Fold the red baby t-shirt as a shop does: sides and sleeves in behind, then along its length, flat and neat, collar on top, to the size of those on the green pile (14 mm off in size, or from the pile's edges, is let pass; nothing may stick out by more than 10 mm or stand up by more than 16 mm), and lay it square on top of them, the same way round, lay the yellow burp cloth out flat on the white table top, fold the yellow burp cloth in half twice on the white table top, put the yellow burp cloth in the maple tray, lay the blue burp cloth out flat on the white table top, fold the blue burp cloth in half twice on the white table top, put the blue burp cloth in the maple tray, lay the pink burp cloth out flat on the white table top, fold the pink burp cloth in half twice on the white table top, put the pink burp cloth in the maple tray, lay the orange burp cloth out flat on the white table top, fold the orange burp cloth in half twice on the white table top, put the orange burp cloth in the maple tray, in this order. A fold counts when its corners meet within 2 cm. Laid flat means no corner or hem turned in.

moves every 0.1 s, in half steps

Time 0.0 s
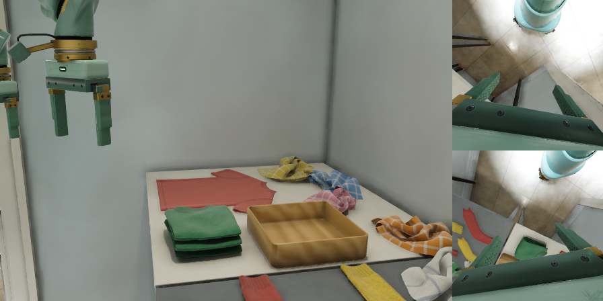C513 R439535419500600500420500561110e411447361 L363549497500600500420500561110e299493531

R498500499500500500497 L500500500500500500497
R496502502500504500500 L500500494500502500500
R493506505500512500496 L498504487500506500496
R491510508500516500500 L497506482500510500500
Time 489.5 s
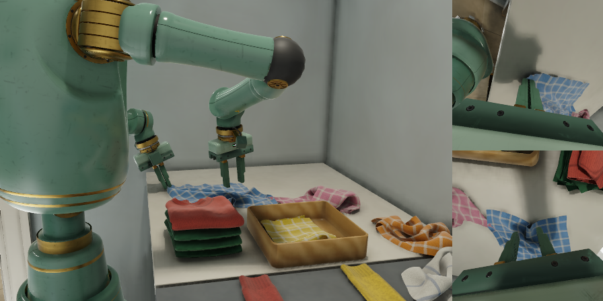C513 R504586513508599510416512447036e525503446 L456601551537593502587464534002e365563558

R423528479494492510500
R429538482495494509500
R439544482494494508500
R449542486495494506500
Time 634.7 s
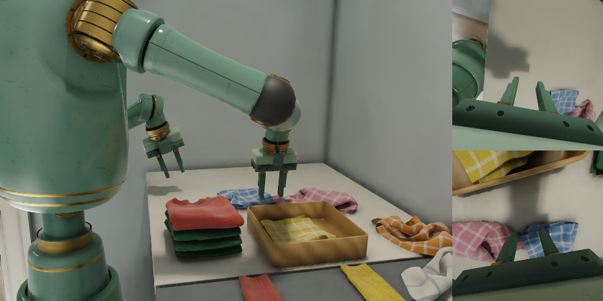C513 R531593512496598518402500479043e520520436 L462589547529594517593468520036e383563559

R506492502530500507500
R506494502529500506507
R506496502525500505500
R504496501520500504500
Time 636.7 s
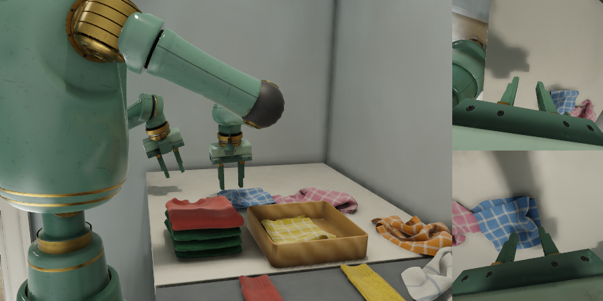C513 R503593527505599509402506479043e517524452 L462589547529594517593468520036e383563559

R471516507490500497500
R483508504494500498500
hold
R500500500
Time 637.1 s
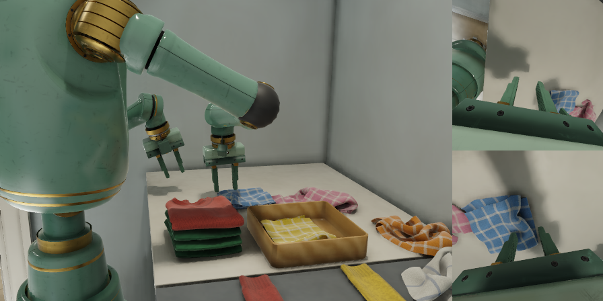C513 R500595528506600505402507479043e516525457 L462589547529594517593468520036e383563559

hold
hold
hold
R498504499
R500510500
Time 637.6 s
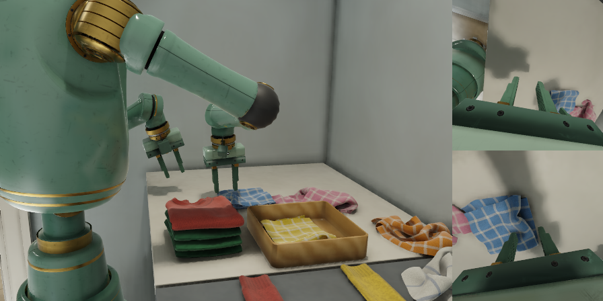C513 R501595528506600505402507479043e515525457 L462589547529594517593468520036e383563559

R499518502
R499522502
R500522500
R500522500
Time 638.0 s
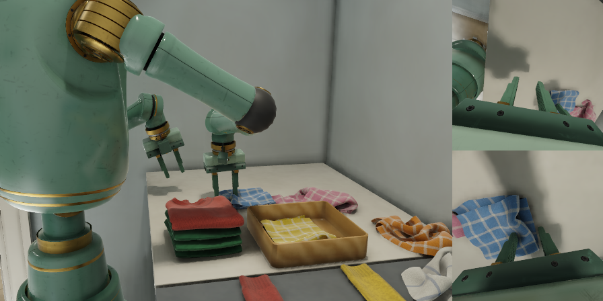C513 R501600529506600505402507479043e514527457 L462589547529594517593468520036e383563559

R497522500
R499518502
R499514502
R500510500
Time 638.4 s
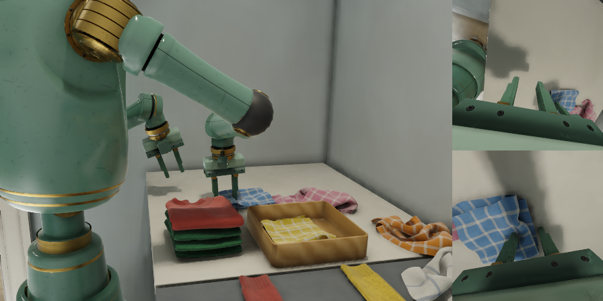C513 R500603529506600505402507479043e513529458 L462589546529594517593468520036e383563559

R500508500
R500504500
hold
hold
R502502501501500498494
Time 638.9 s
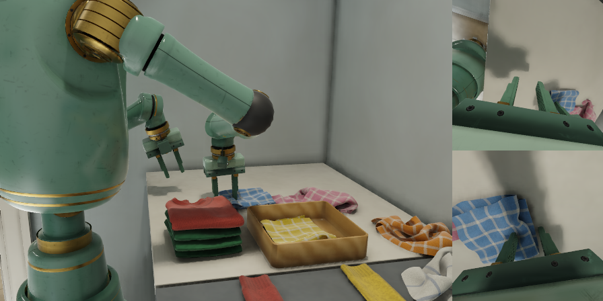C513 R500603529506600505402507479043e513529458 L462589547529594517593468520036e383563559

hold
R506502502501502498494
R507502501
R507502501500500500494
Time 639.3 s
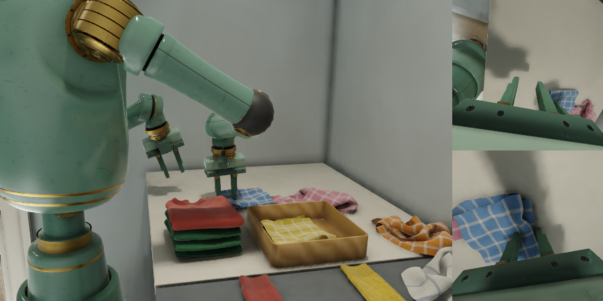C513 R501603529507600506402508479027e513529458 L462589547529594517593468520036e383563559

R507502501
R507504501500500500494
R507502501
R507502501500500500495
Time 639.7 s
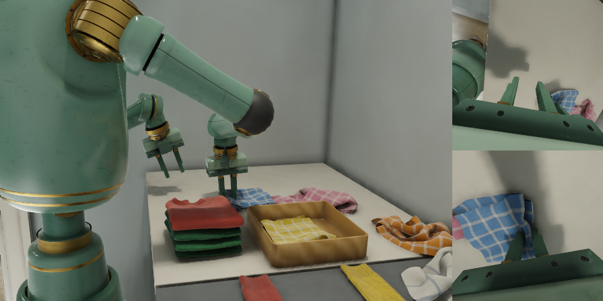C513 R503603529507600505402508479017e513528458 L462589547529594517593468520036e383563559

R507504501
R507504501500500500494
R507502501
R507504501500500500496
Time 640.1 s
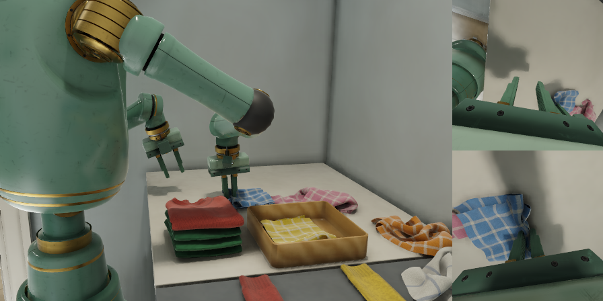C513 R504602529506600505402507479012e513528458 L462589547529594517593468520036e383563559

R507504501
R506504500
hold
R503502500
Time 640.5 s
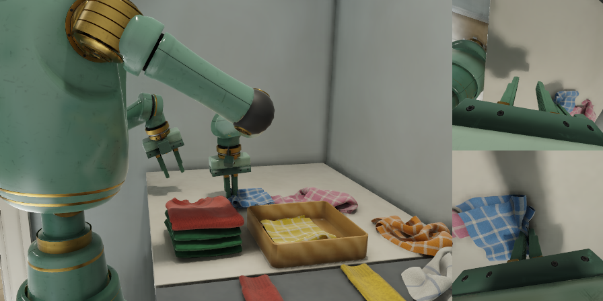C513 R505602530506600506403507479007e513528458 L462589547529594517593468520036e383563559

hold
hold
hold
R501504498
hold
hold
hold
hold
hold
hold
hold
hold
hold
hold
hold
hold
R500502500
hold
R501504498
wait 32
R504486498500500497500
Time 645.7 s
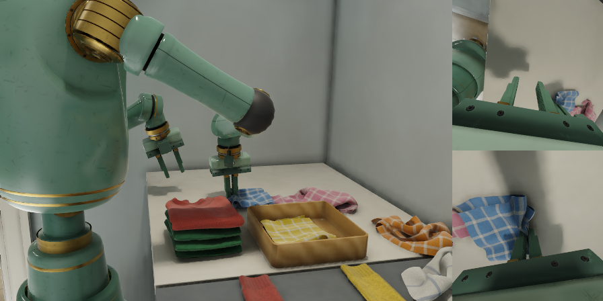C513 R505602530506600506403508479007e513528458 L462589547529594517593468520036e383563559

R507470498501498493500
R508460499503496490495
R511456496502494488500
R512452495502494488500
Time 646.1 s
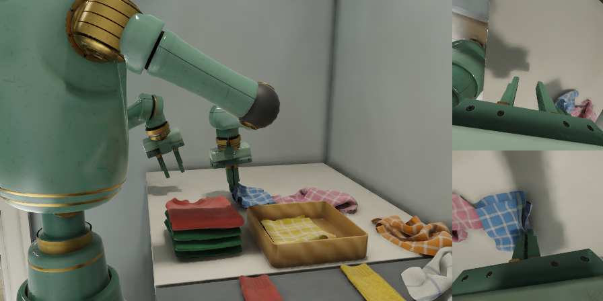C513 R507594529513599507404515476003e516524456 L462589547529594517593468520036e383563559

R514450493502494488500
R519446487503488490500
R521444484504480493500
R522444477502476494500
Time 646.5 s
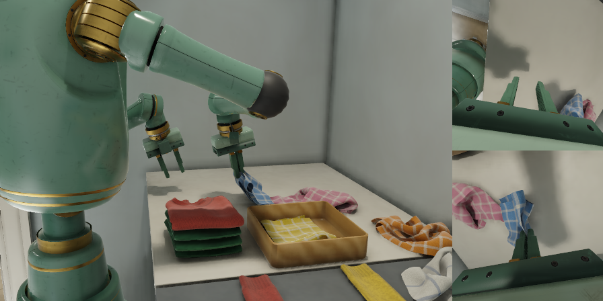C513 R510584527519598511407522470003e520518452 L462589547529594517593468520036e383563559

R526442469502476494500
R530444465502476494500
R529450462502474494500
R527456462502474494500
